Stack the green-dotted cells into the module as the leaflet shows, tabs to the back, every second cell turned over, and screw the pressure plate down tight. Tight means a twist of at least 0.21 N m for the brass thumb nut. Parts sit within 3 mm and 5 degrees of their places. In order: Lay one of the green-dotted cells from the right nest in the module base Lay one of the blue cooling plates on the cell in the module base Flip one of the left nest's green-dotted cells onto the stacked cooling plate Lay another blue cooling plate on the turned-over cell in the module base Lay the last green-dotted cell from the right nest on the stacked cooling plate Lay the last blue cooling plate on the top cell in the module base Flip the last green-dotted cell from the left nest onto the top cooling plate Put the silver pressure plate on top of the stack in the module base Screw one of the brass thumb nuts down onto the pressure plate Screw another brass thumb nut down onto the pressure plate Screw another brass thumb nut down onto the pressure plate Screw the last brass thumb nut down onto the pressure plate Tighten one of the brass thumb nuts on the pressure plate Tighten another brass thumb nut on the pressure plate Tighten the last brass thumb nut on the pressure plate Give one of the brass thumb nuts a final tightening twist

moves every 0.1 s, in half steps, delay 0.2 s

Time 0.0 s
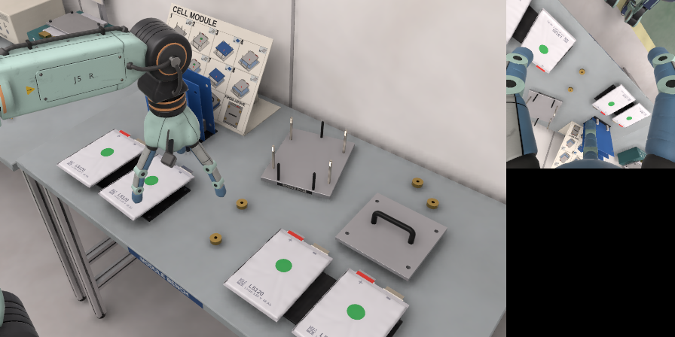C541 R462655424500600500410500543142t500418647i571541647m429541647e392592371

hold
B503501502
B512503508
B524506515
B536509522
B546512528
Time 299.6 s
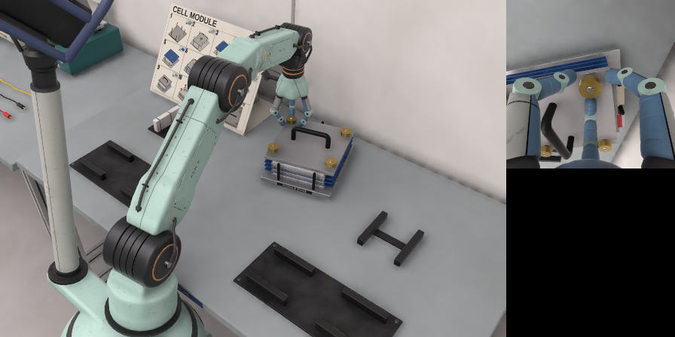C541 R520724560500600500587500549042t500472647i525514647m475514646e476647486

hold
hold
Rt500506500i495497500m504498500
hold
Rt500506500m504498500
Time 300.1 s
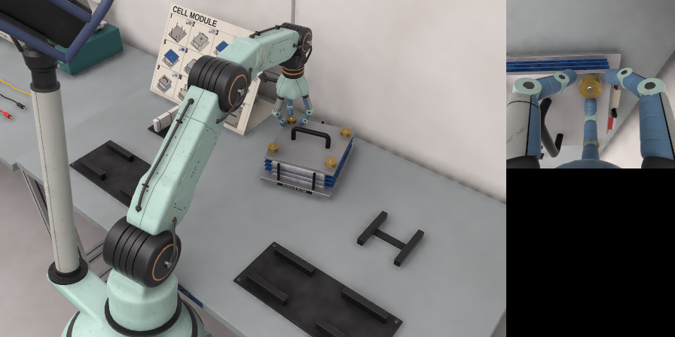C541 R520724560500600500583500556039t500473647i524514647m476514646e476647486

Rt500506500i495497500m504498500
Rt500505500i495497500m504498500
Rt500501500i495497500m504498500
Ri499500499m504497500
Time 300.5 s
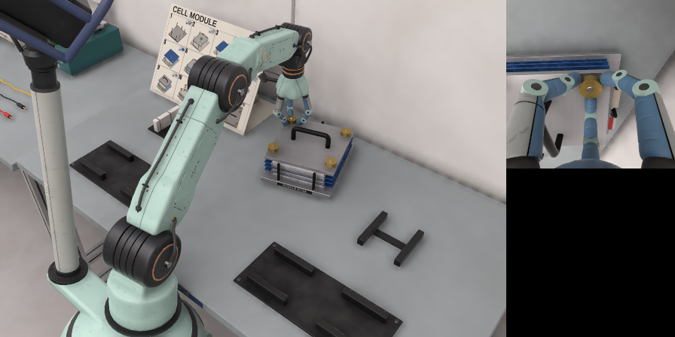C541 R520724560500600500583500556027t500479647i519511647m481511647e476647486

R500500500500498500500t500503499i497498499m501499500
Rt500512495i487492493m511494494
Rt500520491i477487487m520489488
Rt500518491i479487487
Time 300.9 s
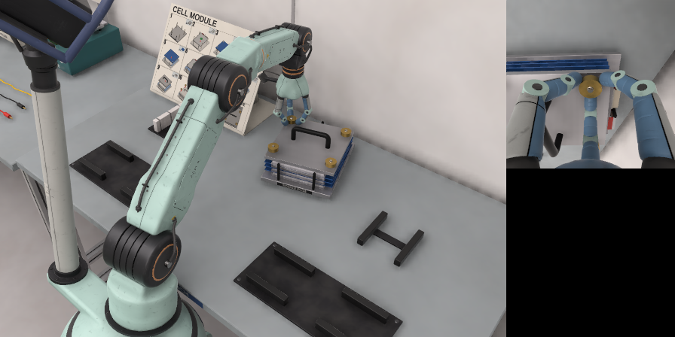C541 R520724560500600500582500557024t500481647i517510647m483510646e476647486

Ri479488488
R502500500500502500500
hold
R502500498500504500500t500518491i478488487m520488488
R502500498500510500500t500520490i476487485m522486486
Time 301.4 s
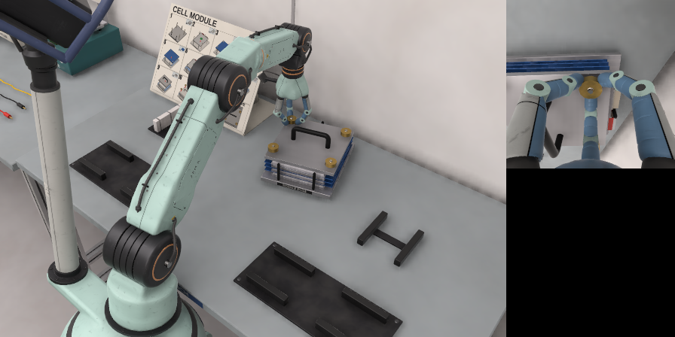C541 R520724560500600500583500556022t500481647i517509646m483510646e476647486

R502500500500518500500t500522488i473486482m524484483
R502500500500528500500i471486481m525483482
R502500500500534500500m525483483
R502500500500536500500
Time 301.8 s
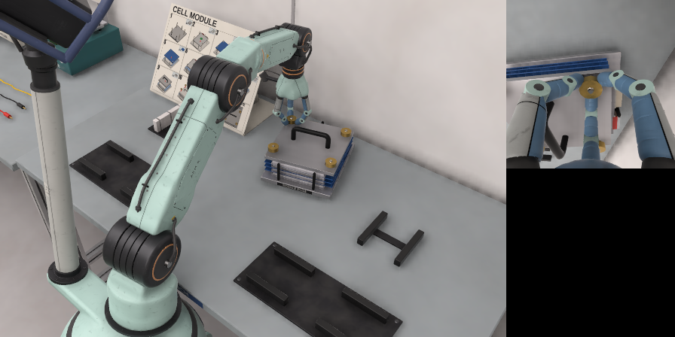C541 R520724560500600500589500545022t500482646i517508646m484511646e476647486

R502500500500534500500
R502500500500532498500
R502500498500524498500
hold
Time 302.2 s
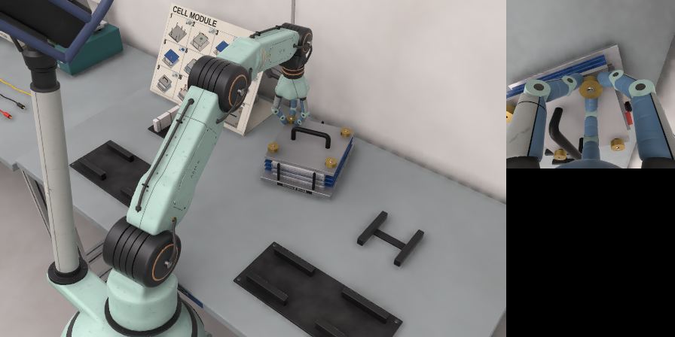C541 R520724560500600500598500521022t500482646i517508646m484511646e476647486

Ri470489482m523482483
hold
hold
R502500500500518500500
R502498500500534500500i469490481m523481483
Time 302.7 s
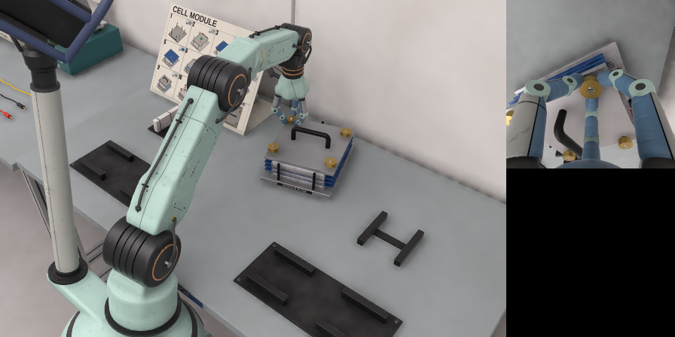C541 R520724560500600500599500517022t500482646i518508646m484511646e476647486

R502498500500540500500
R502498500500538500500i468492481m521479483
R502498500500524500500
R502498500500510500500i467493481m518476483
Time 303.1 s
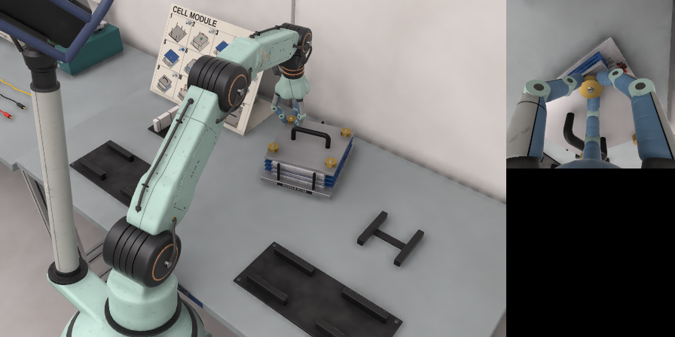C541 R520724560500600500600500490022t500481646i518507646m487514645e476647486

hold
Rt501523488m517474484
R500498500500506498500
R500498500500526498500
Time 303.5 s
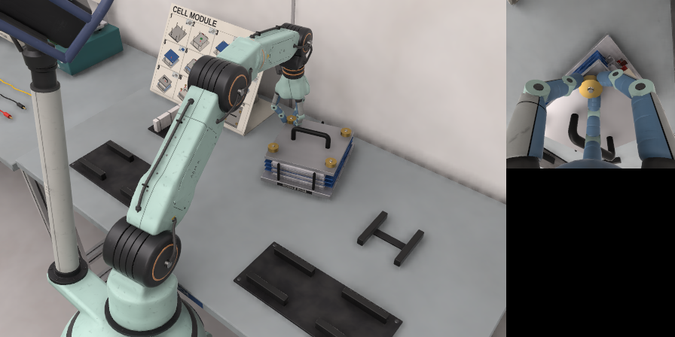C541 R520724559500600500599500487022t500481647i518508646m487514645e477647486

R500498500500544500500t501523487i467493481m516473483
R500498500500534500500t501523487m515471483
hold
Rt501524487i467496482m513468483
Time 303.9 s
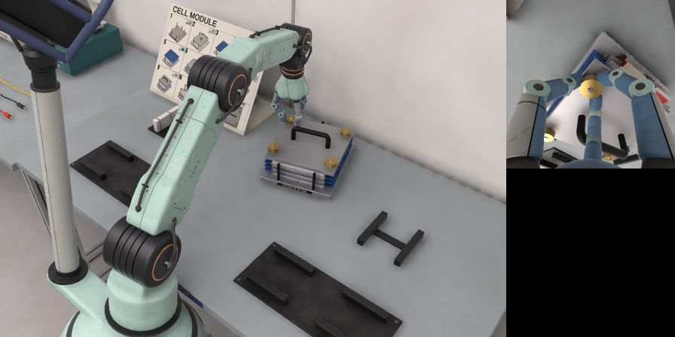C541 R520724559500600500594500467022t500481647i518507646m489516645e476647486

Rt501525487i469497483m513467482
Rt501519491i477495488m513474487
Rt500507497i492499497m506493497
Rt500499500i501500500m500501500
Rt500497500i503502500m498501500
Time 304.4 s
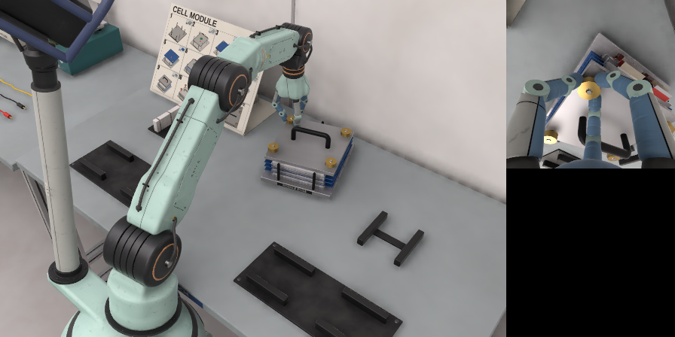C541 R521724560500600500594500465022t500480647i516506646m487516646e476647486

R499500496t500495500i503503500m495501500
Rt500490499i509508499m488502500
Ri509510499m488500500
Rt500495500i506507500m492498501
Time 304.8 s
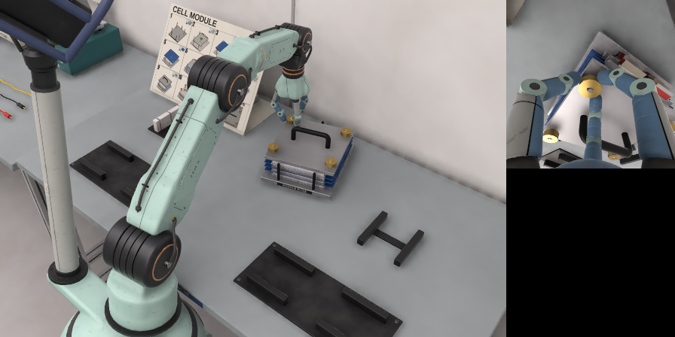C541 R521724559500600500594500465030t500476647i520508646m484517646e476647486

Rt500499500i502503501
Rt500501500
R500498500
R500488500500494500500
R498476498502484500500
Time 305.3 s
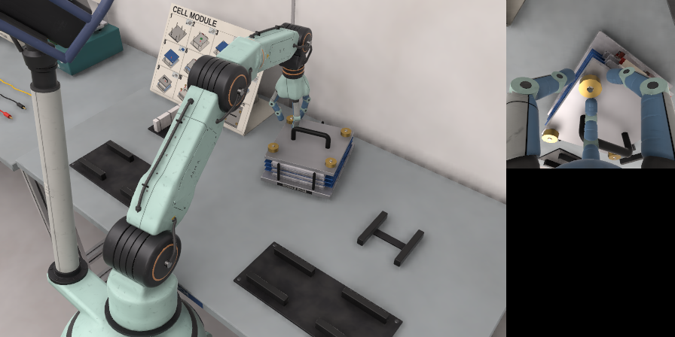C541 R521724559500600500594500465045t500469647i527516647m474516647e476647486

R495468497502460498500
R495466491504436497500
R491470483502418498500
R488474475500404498500
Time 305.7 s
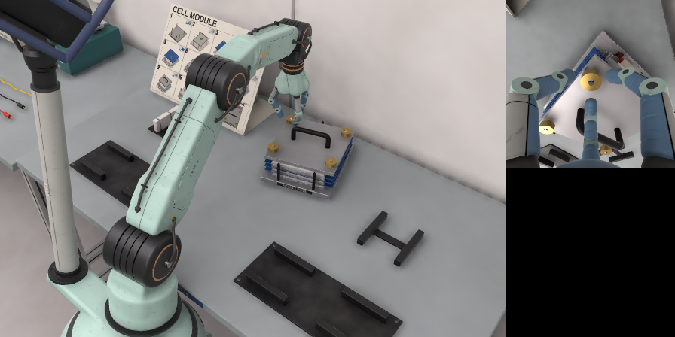C541 R520718559501600501599499486045t500470646i527515647m474516647e475644483

R483484470500400498500
R479492465498396498500
R478496463496396501500
R480500463496398501500
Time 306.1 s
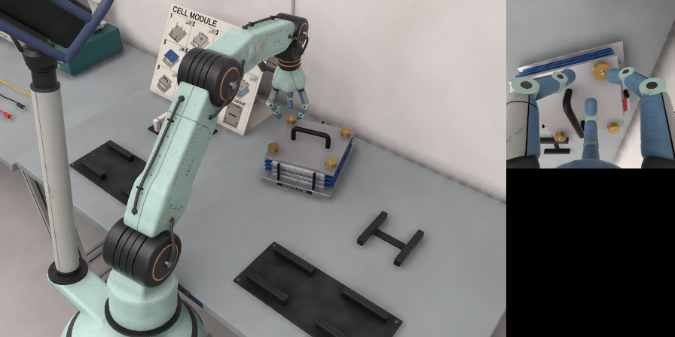C541 R517714553501600503583497555045t500470646i527515647m474516647e471636477

R480500461496398501500
R480500461496396501500
R480500463496396503500
R480500461496396503500
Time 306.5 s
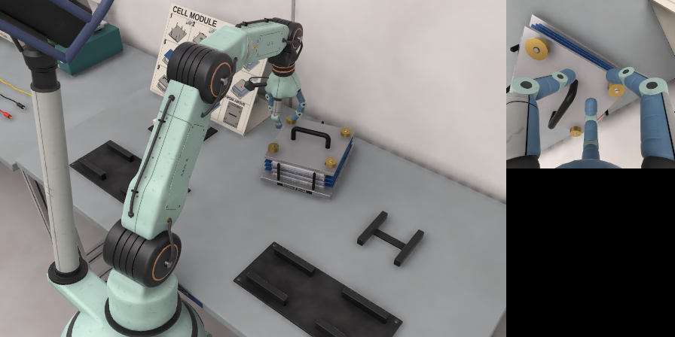C541 R512714545500600501520499598045t500470646i527515647m474516647e468631471

R480498461498398502500
R480498461500396502500
R482500460500396502500
R484500460498398502500
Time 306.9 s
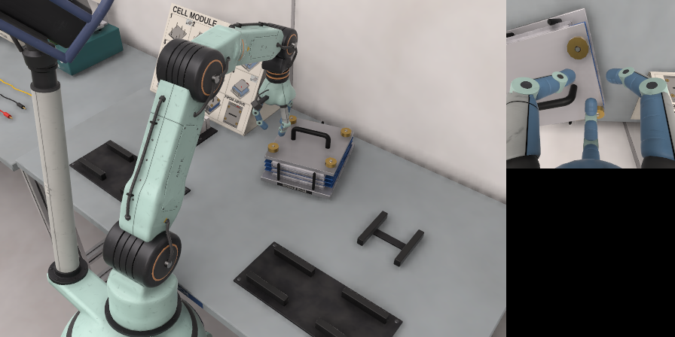C541 R508714537499600499452500588045t500470646i527515647m474516647e466627466

R484500462498398502500
R485502466500398502500
R494506475502396502500
R504510487502398500500
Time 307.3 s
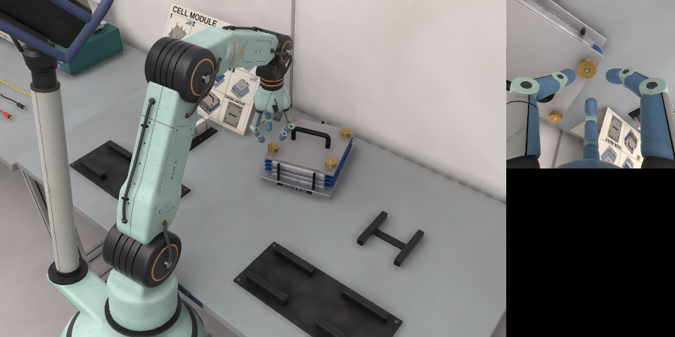C541 R504714527498600498402499518045t500470646i527515647m474516647e461622458

R510514502502406500500
R514518514502420500500
R513522516502446498500
R508526511502470498500
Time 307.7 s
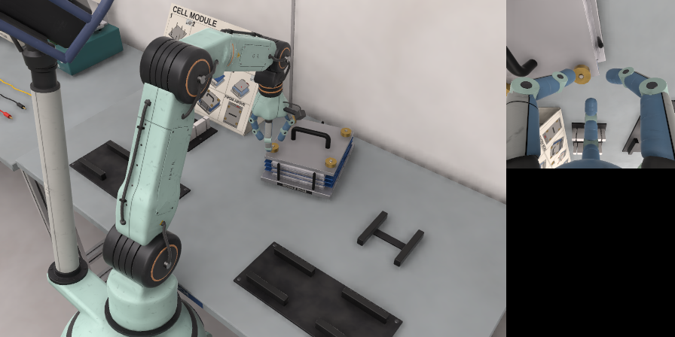C541 R505716526499600499415499448045t500470646i527515647m474516647e462622459

R503526504502486500500
R500524500
R500516500
R500510500500500500500
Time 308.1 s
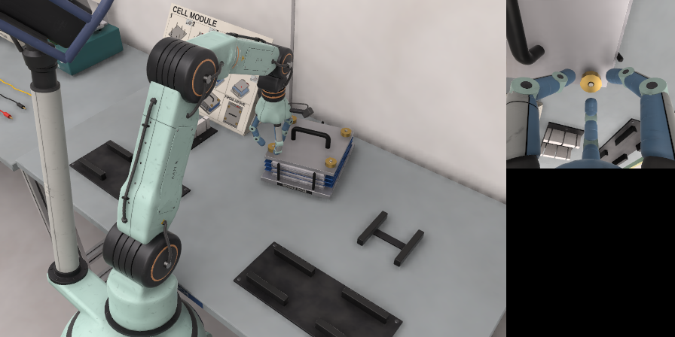C541 R506722528500600500428500431045t500470646i527515647m474516647e464624461

hold
hold
hold
Rt500505500i495497500m504497500
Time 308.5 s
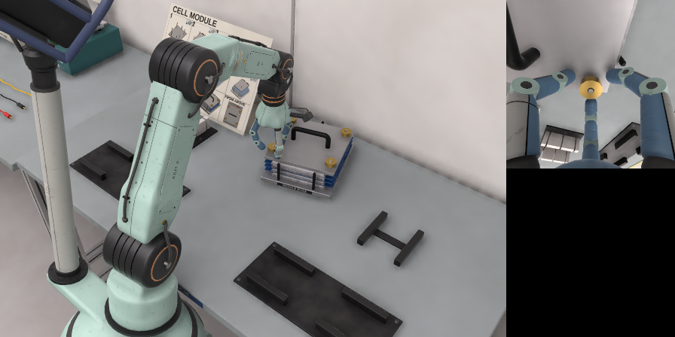C541 R506724528500600500428500431045t500470646i527515647m474516647e464624462

hold
Ri495497500m504497500
Rt500505500i495497500m504497500
Ri495497500m504497500
Rt500505500i495497500m505497500
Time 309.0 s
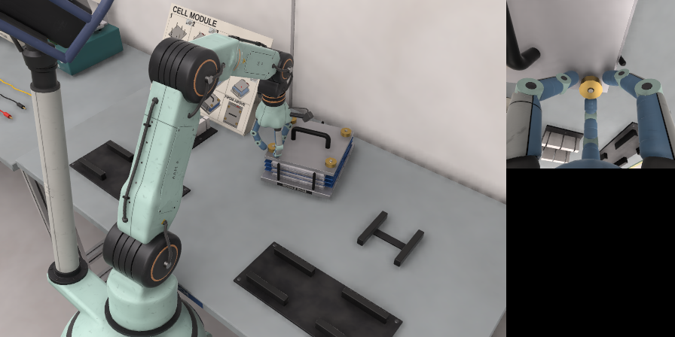C541 R506724528500600500428500431033t500475646i521512647m479512647e464624462

Rt500505500i495497500m505497500
Rt500505500i499500500m502499500
R500500500500524500500t500503498i494497497m505497497
R500502500500568500500t500506496i489494494m510494494
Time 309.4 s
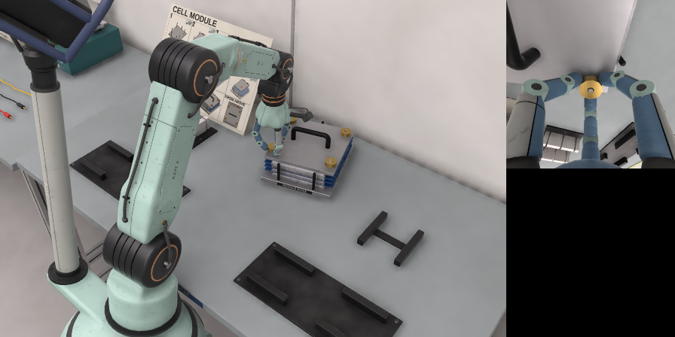C541 R506724528500600500428500431026t500480647i518511648m482510648e464624461

R500502500500600500500t500509495i485492492m514491492
R500500500500610500500
R500498500500608500500m512492494
R500498500500608500500i486494493
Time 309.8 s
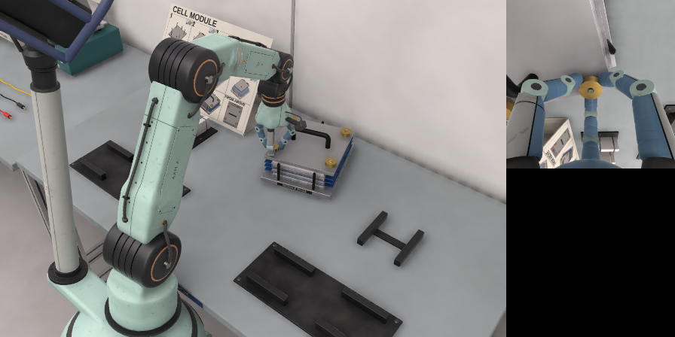C541 R506724527500600500401500489023t500480646i517509646m483510646e464624461

R500498500500608500500
R500498500500610500500
R500498502500610500500
R500498502500610500500
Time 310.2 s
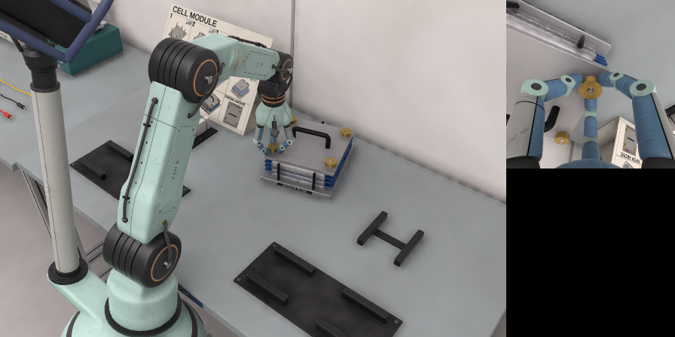C541 R506724528500600500425500566023t500480646i517509646m483510646e464624461

R502498500500608500500
R502498500500610500500
R502498500500610500500
R502498500500610500500i485495493
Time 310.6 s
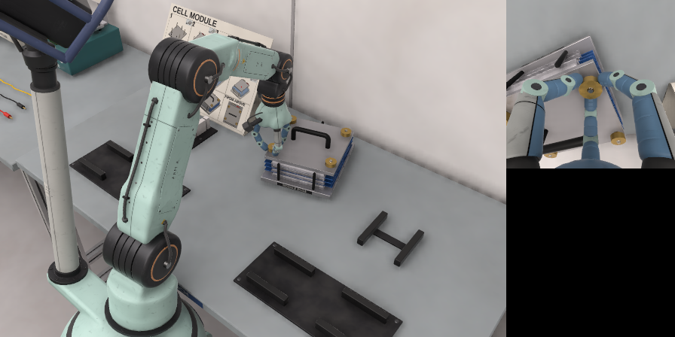C541 R506724528500600500499500600023t500480646i518509646m483510646e464624461

R502498500500608500500
R502498500500608500500
R500498500500610500500
R500498500500612500500
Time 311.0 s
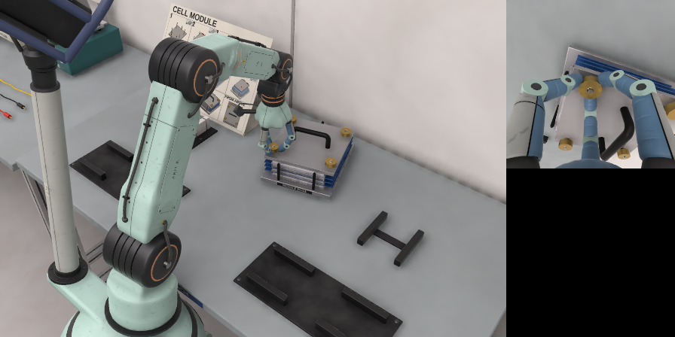C541 R506724528500600500565500576023t500480646i517509646m483510646e464624462

R500498498500610500500
R500496498500610500500
R500496500500608500500
R500498498500610500500
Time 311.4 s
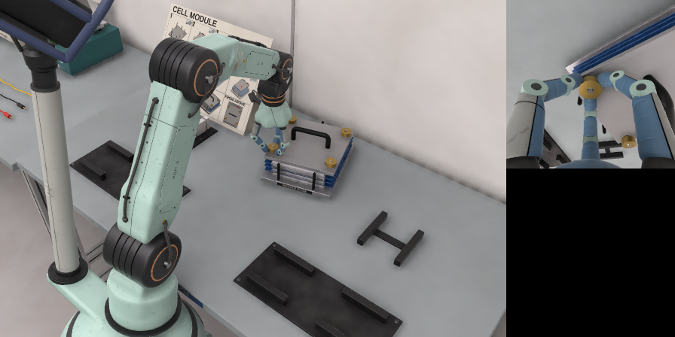C541 R506724528500600500600500492023t500480646i517509646m483510646e464624462

R500498498500610500500
R500498498500610500500i485496493
R500498498500608498500
R500496498500608498500
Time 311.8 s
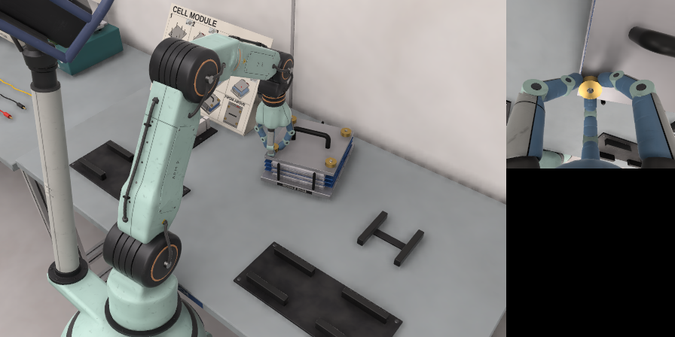C541 R506724528499600500560500420023t500480646i517509646m483510646e464624462

R498496500500610500500
R498498500500610500500
R500498500500584500500
R498496500500540500500
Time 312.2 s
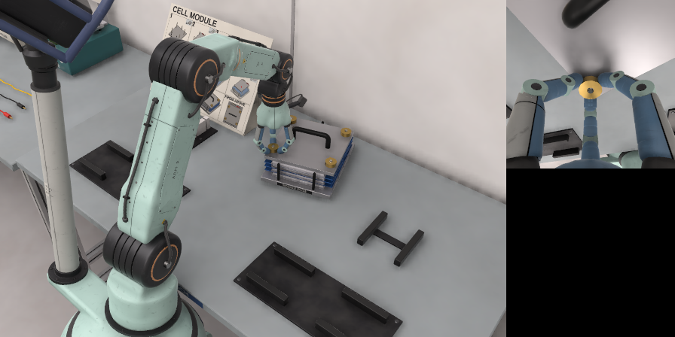C541 R506724527500600500482500402023t500480646i517510646m483510646e464624462

Rt500507497i488497495m511493495
Rt500506498i489497496m509494496
Rt500507497i488496495m511493494
Rt500509497i486495494m512492494
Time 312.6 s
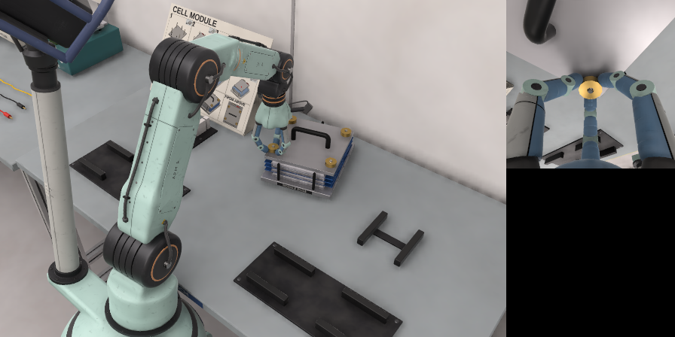C541 R506724528500600500464500407024t500480646i517510647m482510647e464624462

Rt500509496i485495493m513492493
Rt500507497i488496495m510494495
R500498500500496500500t500503499i495498498m504497498
R500498500500488500500t500499500i501500500m499500500
R498498500500452500500t500497500i503502500m498501500
R498498500500410500500t500495500i505502500m496503500
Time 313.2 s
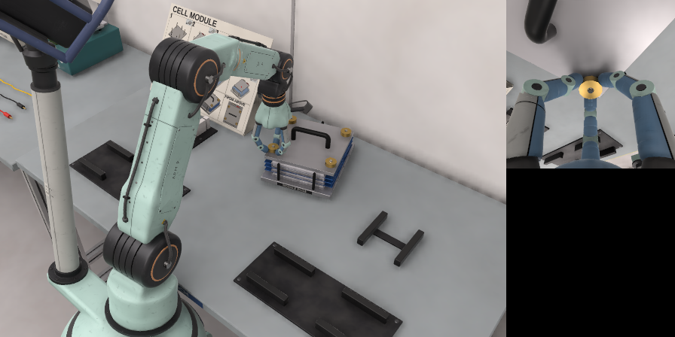C541 R506724528500600500467500406025t500480646i517510647m482510647e464624462

R500500498500392500500t500492500i508504500m494505500
R500500498500388500500t500494500i506503500m495504500
R500500500500388500500t500497500i503502500m497502500
R500500500500386500500
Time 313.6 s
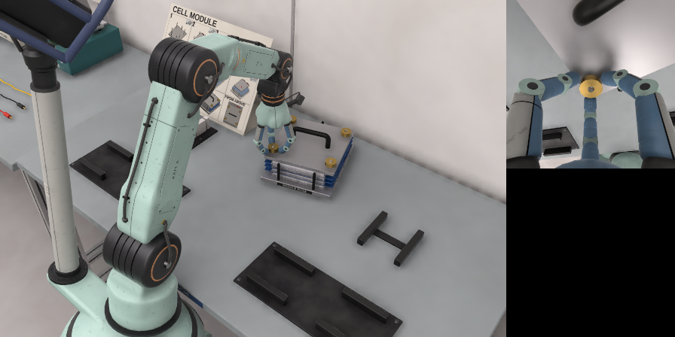C541 R506724527500600500522500402034t500475646i522512647m478512647e464624461

R502500500500388500500
R502500500500388500500
R500500500500386500500
R500500500500386500500
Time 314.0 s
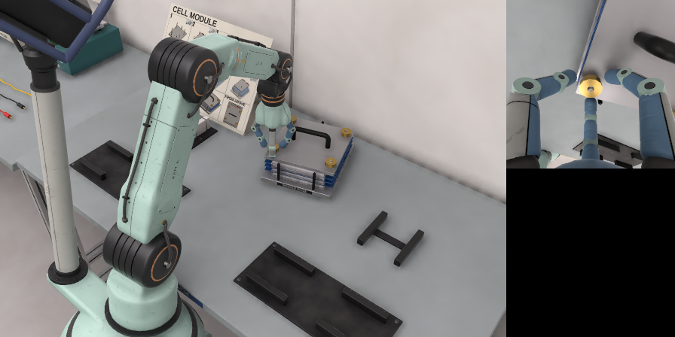C541 R506724527500600500593500462041t500472646i525514647m475514647e464624461

R500500500500388500500
R500500500498388500500
R500500502498388500500
R500500502500388500500
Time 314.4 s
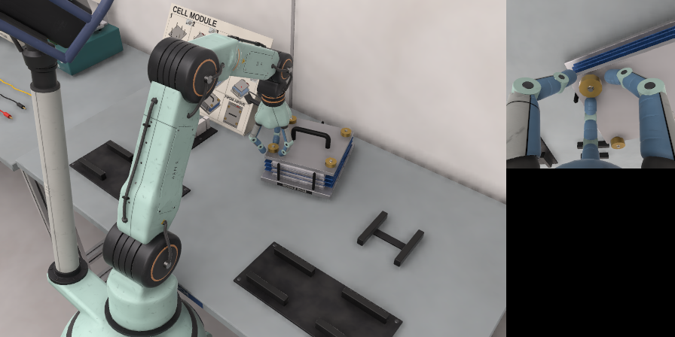C541 R506724527500600500589499546041t500472646i525514647m475514647e464624461

R500500500500388502500
R500500498500386500500
R500502500500386500500
R500500500500388500500
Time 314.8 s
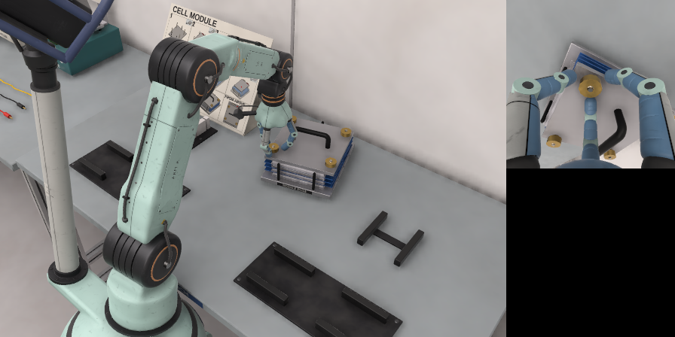C541 R506724528500600500523500597041t500472646i525514647m475514647e464624461

R500500500500390500500
R500500500500388500500
R500500500500388500500
R500500500500388500500
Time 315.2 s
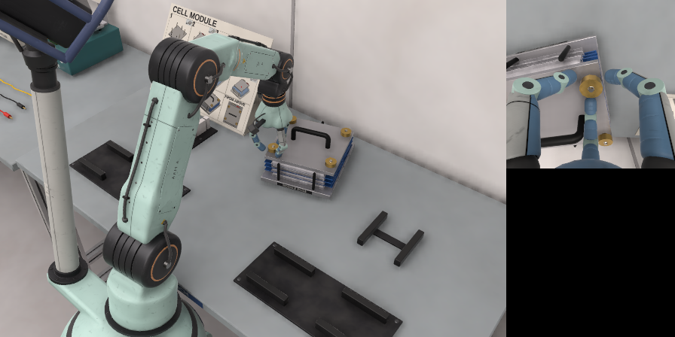C541 R506724528500600500441500581041t500472646i525514647m475514647e464624461

R500500500500388498500
R500500500500392498500
R498500500500430500500
hold
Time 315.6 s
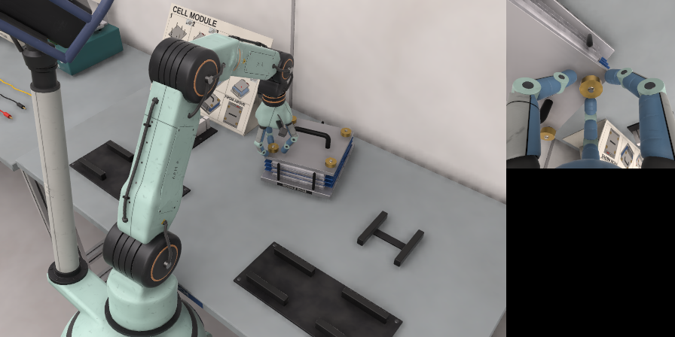C541 R506724528500600500400500508041t500472646i525514647m475514647e464624461

R500500500500496500500
hold
hold
Rt500504500i495497500m504497500
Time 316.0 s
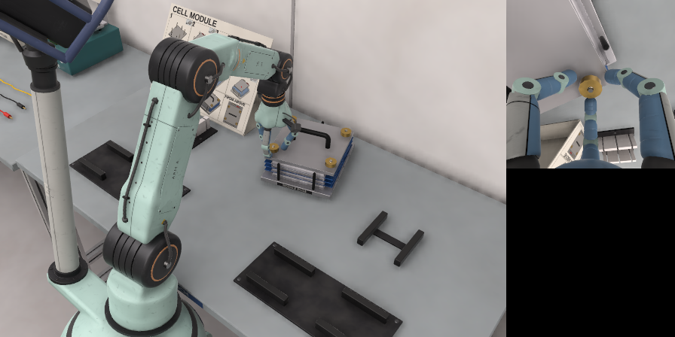C541 R506724528500600500401500487041t500472646i525514647m475514647e464624461

Rm505497500
Rt500505500i495497500
Rt500505500i495497500m505498500
Rt500504500i495497500m505498500
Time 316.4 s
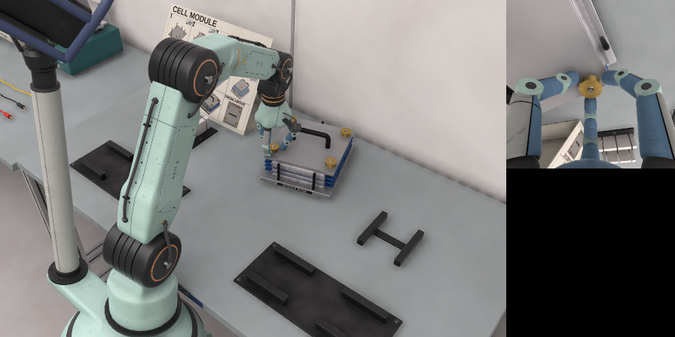C541 R506724528500600500401500487032t500476646i521512647m479512647e464624461

Rt500504500i495497500m505497500
Rt500505500i499499499m500500499
Rt500502499i495497498m504497498
Rt500506497i490494495m510495495
Rt500509496i485492493m515491493
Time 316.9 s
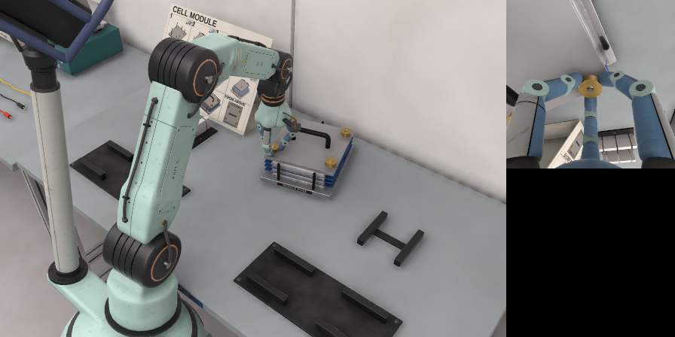C541 R506724528500600500401500487026t500480647i518510647m481511647e464624461

R500500500500506500500t500510496
R500498500500542500500i486492493
R500498500500584500500
R500500500500604500500
R500500500500606500500
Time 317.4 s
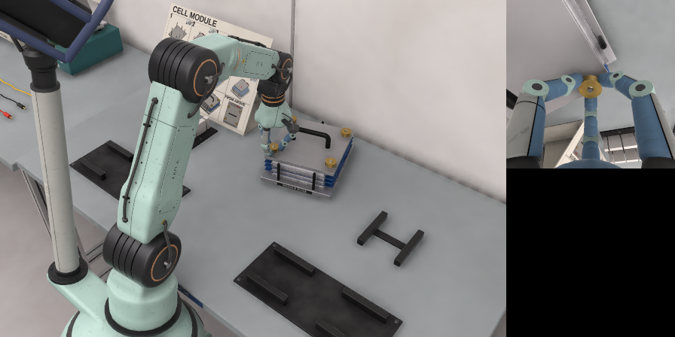C541 R506724528500600500401500510024t500480646i517510647m483510647e464624461

R502498500500606500500
R502498500500608500500
R500500500500608500500
R500498500500608500500
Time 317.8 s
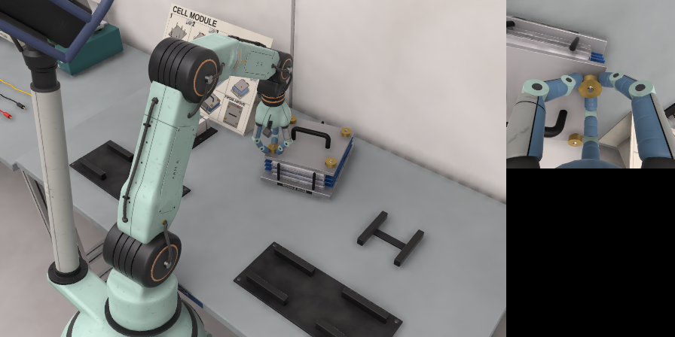C541 R506724528500600500439500580023t500480646i517510647m483511647e464624462

R500498500500606500500
R500500500500608500500
R500498500500608500500
R500498500500610500500
